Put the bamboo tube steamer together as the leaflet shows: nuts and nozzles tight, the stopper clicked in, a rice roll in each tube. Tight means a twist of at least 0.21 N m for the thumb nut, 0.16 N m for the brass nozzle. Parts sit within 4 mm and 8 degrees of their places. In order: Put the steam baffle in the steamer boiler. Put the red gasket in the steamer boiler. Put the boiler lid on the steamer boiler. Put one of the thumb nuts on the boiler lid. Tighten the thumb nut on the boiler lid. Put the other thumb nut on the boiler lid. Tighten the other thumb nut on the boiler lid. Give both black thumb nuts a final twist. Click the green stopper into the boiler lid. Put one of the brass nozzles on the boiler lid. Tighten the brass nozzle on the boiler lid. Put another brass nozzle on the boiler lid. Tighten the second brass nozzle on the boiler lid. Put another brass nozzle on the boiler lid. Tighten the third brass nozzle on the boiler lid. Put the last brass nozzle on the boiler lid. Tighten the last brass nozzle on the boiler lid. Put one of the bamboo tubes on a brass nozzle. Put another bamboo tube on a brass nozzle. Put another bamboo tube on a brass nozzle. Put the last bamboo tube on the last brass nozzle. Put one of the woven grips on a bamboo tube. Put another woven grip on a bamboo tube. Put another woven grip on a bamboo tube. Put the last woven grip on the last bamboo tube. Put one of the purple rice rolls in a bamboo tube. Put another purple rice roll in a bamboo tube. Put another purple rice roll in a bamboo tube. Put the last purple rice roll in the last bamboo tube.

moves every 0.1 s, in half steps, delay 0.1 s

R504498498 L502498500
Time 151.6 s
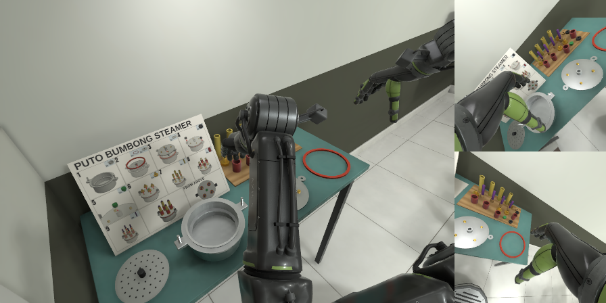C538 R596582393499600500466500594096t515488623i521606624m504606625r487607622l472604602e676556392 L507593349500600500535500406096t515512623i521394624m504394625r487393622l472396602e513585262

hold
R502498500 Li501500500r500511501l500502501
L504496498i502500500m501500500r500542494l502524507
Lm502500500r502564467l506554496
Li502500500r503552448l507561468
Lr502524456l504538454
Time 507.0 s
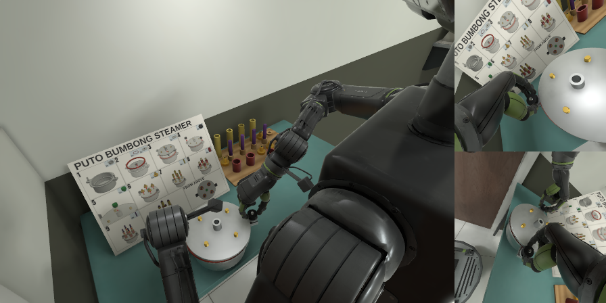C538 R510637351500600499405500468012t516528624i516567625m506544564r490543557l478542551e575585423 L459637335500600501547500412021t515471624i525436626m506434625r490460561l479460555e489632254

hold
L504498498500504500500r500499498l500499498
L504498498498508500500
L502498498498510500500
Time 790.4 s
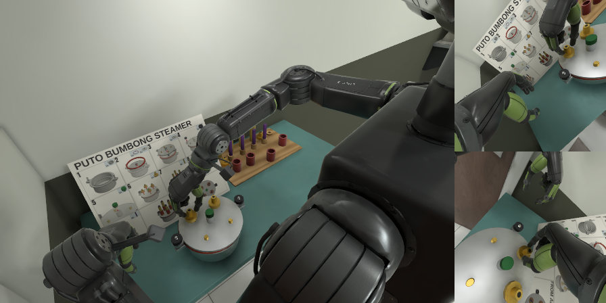C538 R466633351500600499414500450012t516528624i515565626m507545574r490541566l478539559e546567407 L438626315500600500536500407041t515481624i523425625m506425625r490460566l478461560e485633266

Rt499500500m500499500
Rt499500501r500499500
Ri500501500
Rt500504500i501496500m499499500
Rt500506500i500496500
R502498500i500496500
Rt500504500i500496500
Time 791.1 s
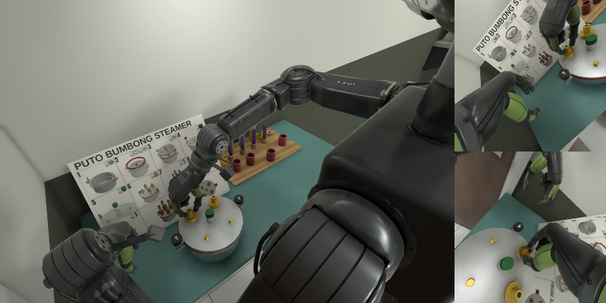C538 R466633351500600499414500450008t515531624i516562625m506544574r490540566l478539559e546567407 L438626315500600500536500407041t515481624i523425625m506425625r490460566l478461560e485633266

Rt500502499i500497499
Rt501505498i501495498m500500497r500500497l500500498
Rl501500497
Rt500507499i501494499m500500497r500500497
Rm500500497r500500497l501501498
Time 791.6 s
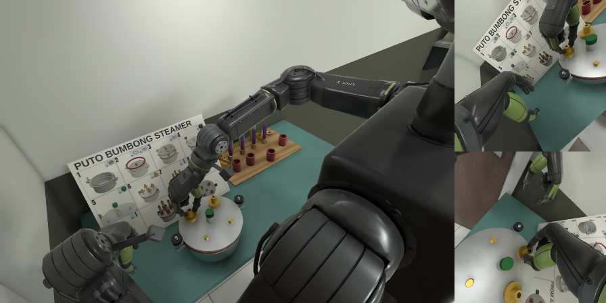C538 R465633351500600499414500450005t515532624i516561625m506544572r490540563l479539557e546567407 L438626315500600500536500407041t515481624i523425625m506425625r490460566l478461560e485633266

Rm500500497r500500497l500501498
Rm500500497
hold
Rm500500497r500501499l500500499
hold
Ri501494498m500500501r500500501l500500501
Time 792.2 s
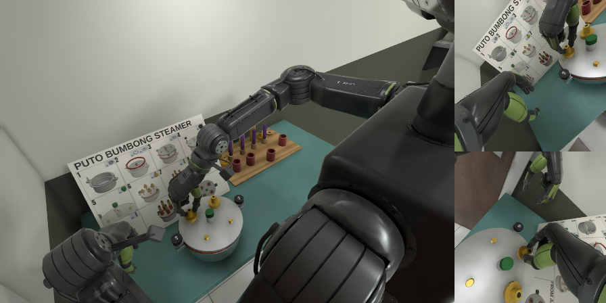C538 R465633351500600499414500450005t515533625i516561626m506544567r490540560l479540554e546567407 L438626315500600500536500407041t515481624i523425625m506425625r490460566l478461560e485633266

Rt500500499i500500499m500500503r500499502
Rt500495500i500505500m500500504r500499503l500500502
Rt497496500i502504500m500500503r500500503l500500502
Rt492498500i507502500m500500503l501500502
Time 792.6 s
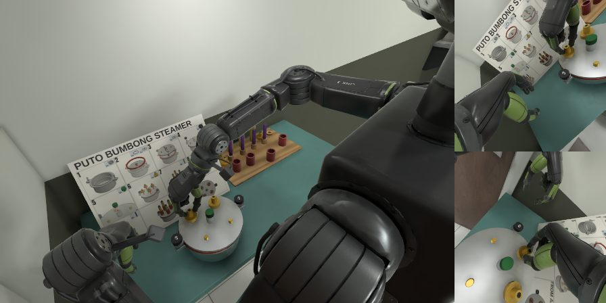C538 R465633351500600499414500450008t515530624i516563625m506544570r490540562l478540556e546567407 L438626315500600500536500407041t515481624i523425625m506425625r490460566l478461560e485633266

Rt489503500i511497500r500500502l501500502
Rt489506500i511494500m500500502r500500502
Rt494507500i506493500l500500502
Rt500508500i500493500m500500502
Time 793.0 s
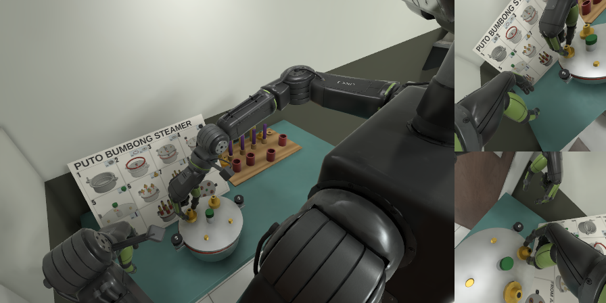C538 R465633351500600499414500450005t503533625i528560626m506544573r490540565l479540558e546567407 L438626315500600500536500407041t515481624i523425625m506425625r490460566l478461560e485633266

Rt505508500i496492499r500500501
Rt506508499i495493498m500501501
Rt506503500i496496499r500500501
Rt506503500i497497499
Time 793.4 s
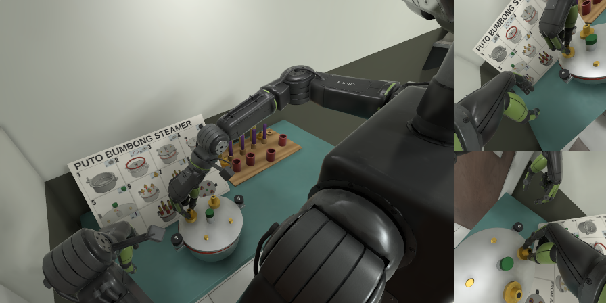C538 R465633351500600499414500450000t504539625i526555625m506544574r490540566l479540559e546567407 L438626315500600500536500407041t515481624i523425625m506425625r490460566l478461560e485633266

R502498500t507502500i497497499m500500501l500500501
Rt508502499i496497498
Rt509502499i495497498r500500501
Rt509503498i495497498
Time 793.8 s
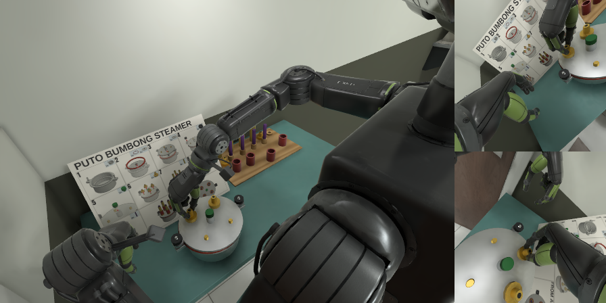C538 R465633351500600499414500449000t507536625i522557626m506544575r490540567l479540560e546567407 L438625315500600500536500407041t515481624i523425625m506425625r490460566l478461560e485633266

Rt509504498i495496498
R504498500t509505498
hold
Rt504498500i499503500
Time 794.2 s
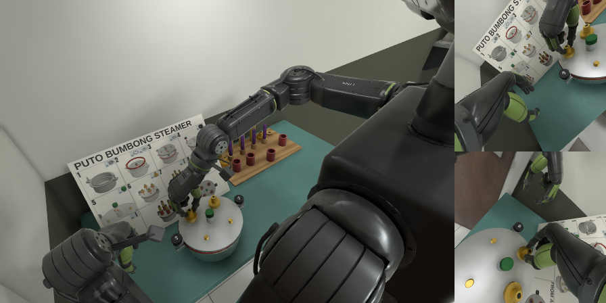C538 R465633351500600499414500449004t513533624i516560626m506544575r490540567l479540560e546567407 L438626315500600500536500407041t515481624i523425625m506425625r490460566l478461560e485633266

Rt503495500i499505500
Rt501495500i500505500
Rt495497500i504503500
Rt489502500i510499500
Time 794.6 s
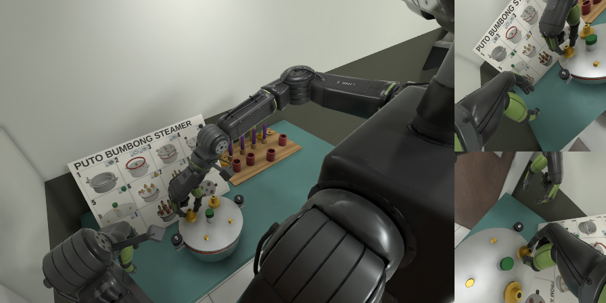C538 R465633351500600499414500450011t516529625i516564626m506545575r490540567l479540560e546567407 L438625315500600500536500407041t515481624i523425625m506425625r490460566l478461560e485633266

Rt486506500i512495500
Rt490507500i509493500
Rt497507500i503493500
Rt504508500i498492499
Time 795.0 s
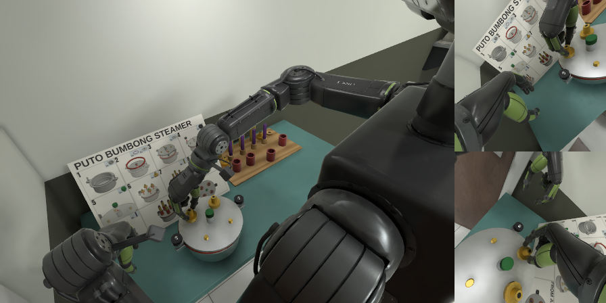C538 R465633351500600499414500450003t502534625i529559626m506545575r490540567l479540560e546567407 L438626315500600500536500407041t515481624i523425625m506425625r490460566l478461560e485633266

Rt507508499i495492498
Rt507505500i496495499
Rt506503500i497497499
Rt507503500i497497499
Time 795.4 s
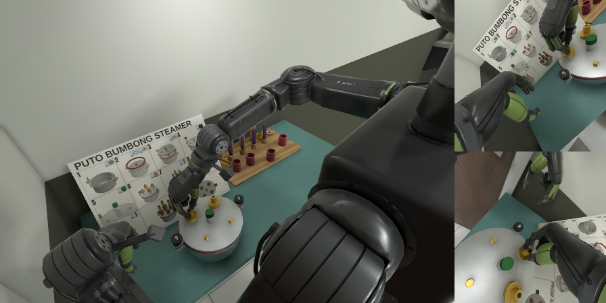C538 R465633351500600499414500450000t504538625i525555626m506545575r490540567l479540560e546567407 L438626315500600500536500407041t515481624i523425625m506425625r490460566l478461560e485633266

Rt508503499i496498498
Rt508503499i495498498
Rt509503498i495497498
Rt510504498i495496498
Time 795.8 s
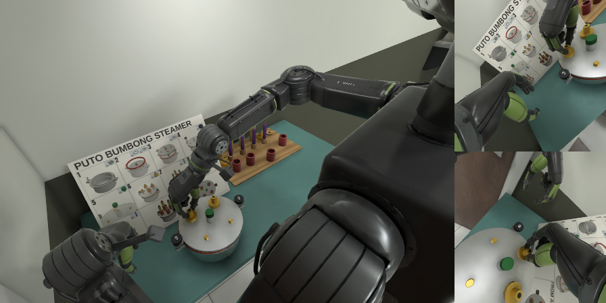C538 R465633351500600499414500449001t507536625i521558625m506545575r490540567l479540560e546567407 L438626315500600500536500407041t515481624i523425625m506425625r490460566l478461560e485633266

Rt510505498i496495498
hold
Rt505506499i499495499
Rt503501500i499500500
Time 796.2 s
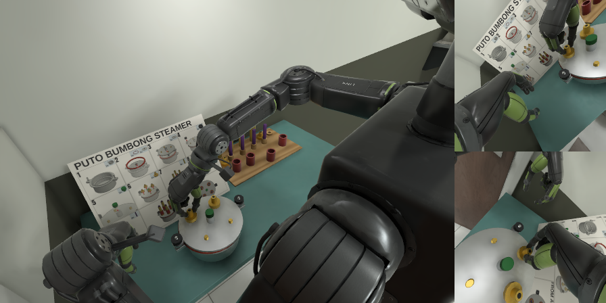C538 R465633351500600499414500449004t513533625i516560625m506545575r490540567l479540560e546567407 L438626315500600500536500407041t515481624i523425625m506425625r490460566l478461560e485633266

Rt503496500i499504500
Rt502496500i499505500
hold
Ri500503500
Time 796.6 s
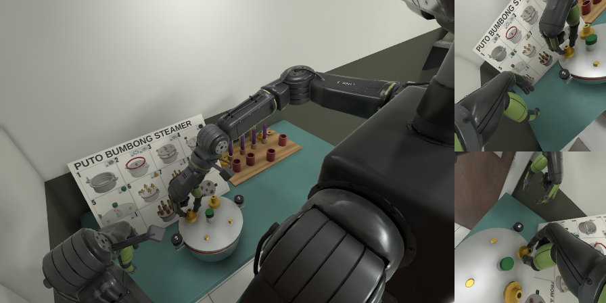C538 R465633351500600499414500450010t516529625i515564626m506545575r490540567l479540560e546567407 L438625315500600500536500407041t515481624i523425625m506425625r490460566l478461560e485633266

Rt499499500i501501500
hold
Ri499500500
Ri499500500m500499499r500500499l500499500
Rl500499499
Rt500507500i501494500
hold
Ri501494500
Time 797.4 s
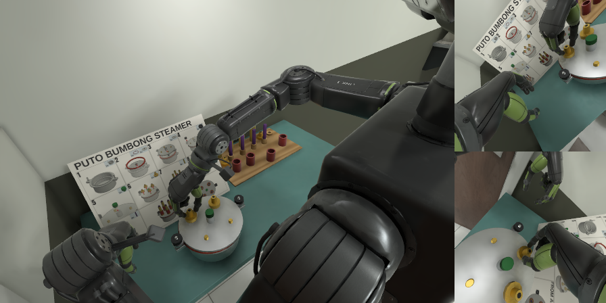C538 R465633351500600499414500450010t515529625i515564626m506544575r490540567l479539560e546567407 L438626315500600500536500407041t515481624i523425625m506425625r490460566l478461560e485633266

Rt500503499i500497499
Rt501507498i501493498m500500498r500501498l500500499
Rm500500497r500500497l500500497
Rt501508498i501493498m500500497r500500497
Rm500500497r500500497
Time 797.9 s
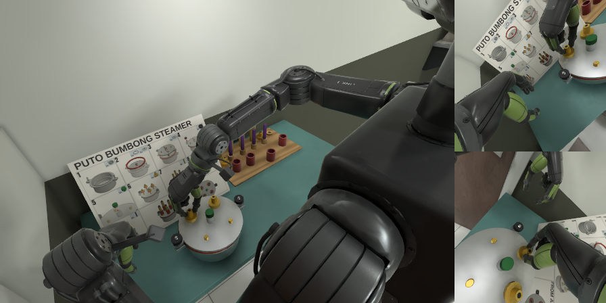C538 R465633351500600499414500450005t515533625i516560626m506544573r490540565l479539558e546567407 L438626315500600500536500407041t515481624i523425625m506425625r490460566l478461560e485633266

Rm500500497r500500497l501501498
hold
Ri501493498m500500497r500501498l500501498
hold
hold
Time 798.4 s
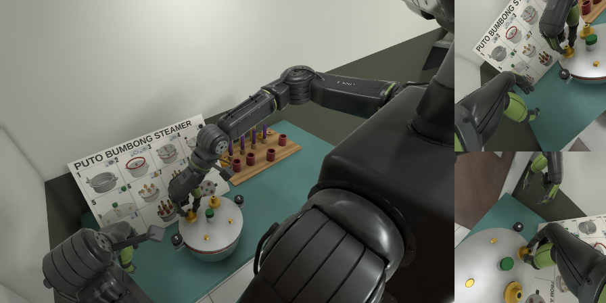C538 R465633351500600499414500450005t515533625i516560626m506544568r490541561l479540555e546567407 L438626315500600500536500407041t515481624i523425625m506425625r490460566l478461560e485633266

Rm500500499r499501498l500500499
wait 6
Rt500502499i500498499m500500501r500500501l500500501
Rt500496500i500504500m500500502r500500502l500500502
Rt498495500i501505500m500500503r500499503
Rt494497500i506503500m500500503l501499502
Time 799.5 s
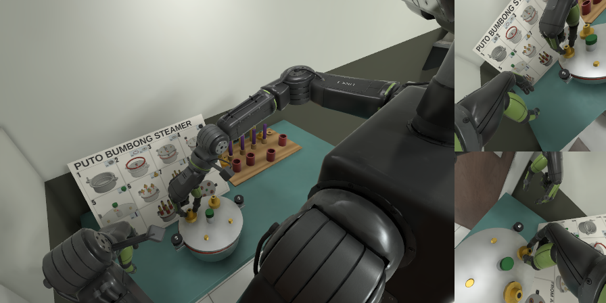C538 R465633351500600499414500450008t515531625i516562626m507544568r490542560l478540555e546567407 L438626315500600500536500407041t515481624i523425625m506425625r490460566l478461560e485633266

Rt490502500i510499500m500500503r500500502l501499502
Rt488506500i511494500r500500502
Rt492507500i508493500m500500502l500500502
Rt498507500i502493500
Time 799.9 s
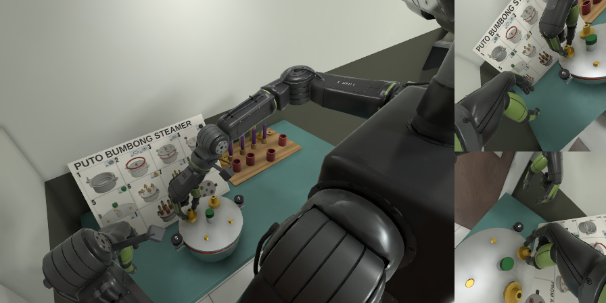C538 R465633351500600499414500450006t503532625i527561626m507544572r490541563l479539557e546567407 L438626315500600500536500407041t515481624i523425625m506425625r490460566l478461560e485633266

Rt504508500i497492499r500500501
Rt507508499i495492498m500500501
Rt507505500i496495499r500500501
Ri497497499
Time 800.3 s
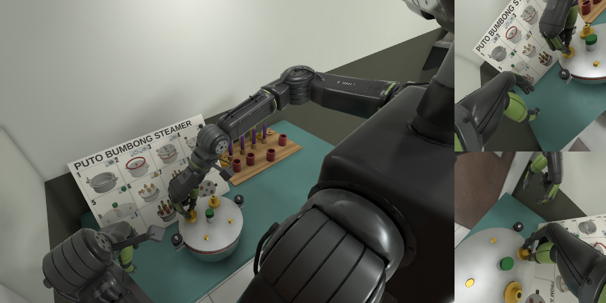C538 R465633351500600499414500450000t504538625i526554626m506544573r490541564l478540558e546567407 L438625315500600500536500407041t515481624i523425625m506425625r490460566l478461560e485633266

Rt507503499i496497498
Rt508503499i496498498l500500501
Rt509503498i495498498r500500501
Rt510504498i495497498m500501501
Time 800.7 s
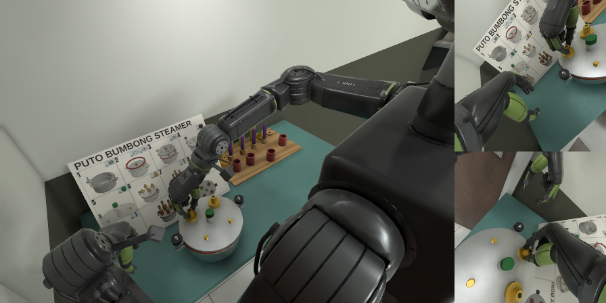C538 R466633351501600499414500449000t506535625i523557626m506544573r490541565l478539559e546567407 L438626315500600500536500407041t515481624i523425625m506425625r490460566l478461560e485633266

Rt510505498i495496498
hold
Rt507507499i498495499
Rt503499500i498502500
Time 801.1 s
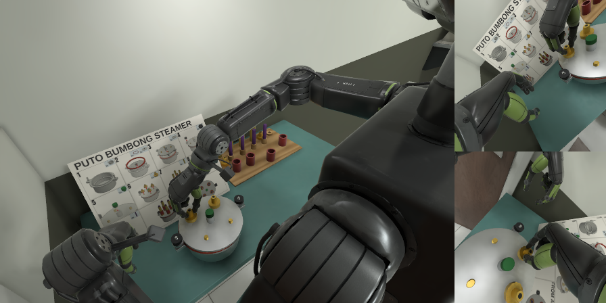C538 R466633350501600499414500449005t514533625i517559625m506545574r490541565l478539559e546568407 L438626315500600500536500407041t515481624i523425625m506425625r490460566l478461560e485633266

Rt502496500i498505500
Ri499505500
Rt496497500i503503500
Rt491500500i509500500
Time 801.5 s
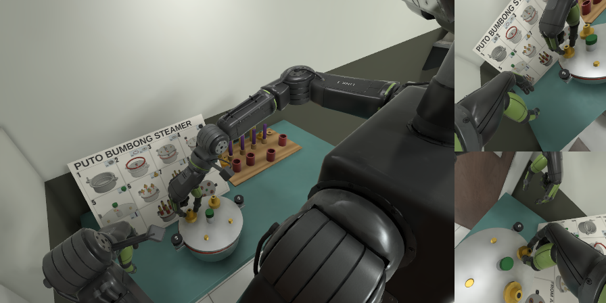C538 R465633351500600499414500450010t516529625i515564626m507545574r490541565l478539559e546567407 L438626315500600500536500407041t515481624i523425625m506425625r490460566l478461560e485633266

Rt486504500i512496500
Rt488507500i511494500
Rt495508500i505493500
Rt503508499i499492499
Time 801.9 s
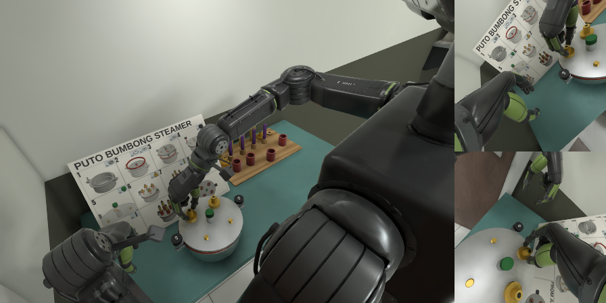C538 R465633351500600499414500450005t502533625i529560626m506545574r490541565l478539559e546567407 L438625315500600500536500407041t515481624i523425625m506425625r490460566l478461560e485633266

Rt507509499i495492498
Rt507505500
Ri496496499
Rt507503500i497497499
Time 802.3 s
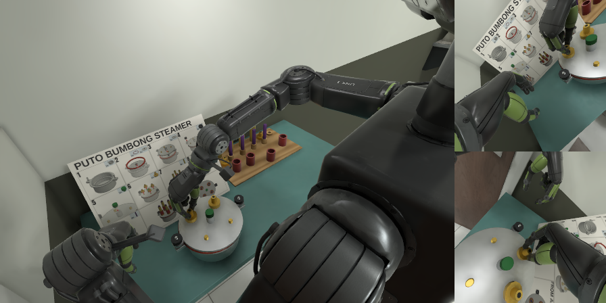C538 R465633351500600499414500450000t504537625i526555625m506545574r490541565l478539559e546567407 L438626315500600500536500407041t515481624i523425625m506425625r490460566l478461560e485633266

Ri496497499
Rt509503499i496497498
Rt510503498i495497498
Rt511504498i495497498
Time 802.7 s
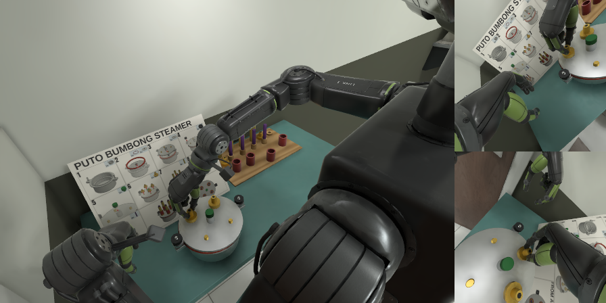C538 R465633351500600499414500449001t506535625i522557626m506545574r490541565l478539559e546567407 L438626315500600500536500407041t515481624i523425625m506425625r490460566l478461560e485633266

Rt510505498i495496498
Rt509507498
Rt505500500i498501500
Rt504497500i499503500
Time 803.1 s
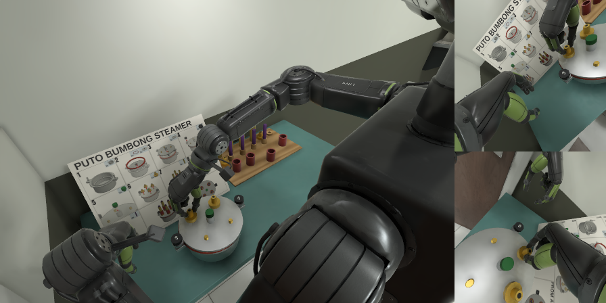C538 R465633351500600499414500449005t513533625i516560626m506545574r490541565l478539559e546567407 L438626315500600500536500407041t515481624i523425625m506425625r490460566l478461560e485633266

Rt503495500i499505500
Rt499497500i501504500
Rt493499500i506501500
Rt488503500i511497500
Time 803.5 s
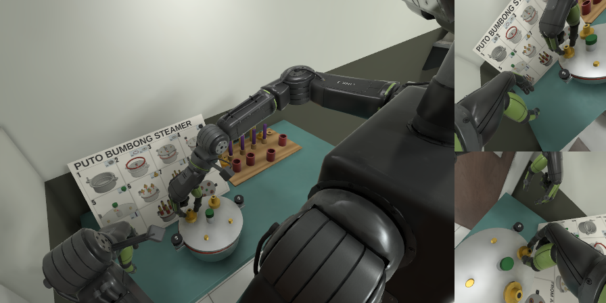C538 R465633351500600499414500450012t515528625i516565626m507545574r490541565l478539559e546567407 L438625315500600500536500407041t515481624i523425625m506425625r490460566l478461560e485633266

Rt487506500i512494500
Rt492507500i507493500
Rt499508500i501493500
Rt505509499i496492498
